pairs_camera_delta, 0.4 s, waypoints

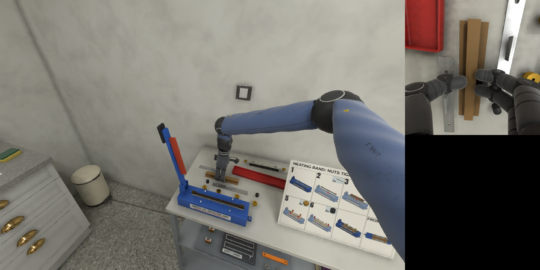R 115 248 1010, 1 84 54, -34 51 -79, 12, tips 0 -21 159, 15 14 160, -15 14 160. Camera 767, 0 -84 -54

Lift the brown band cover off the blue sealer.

position x=+0 y=+1 z=+0 rotation rx=+0.1 ry=+0.0 rz=+0.0 grip=+3 thumb thumb_x=+0 thumb_y=-2 thumb_z=+0 index index_x=+0 index_y=+2 index_z=+0 middle middle_x=+0 middle_y=+2 middle_z=+0
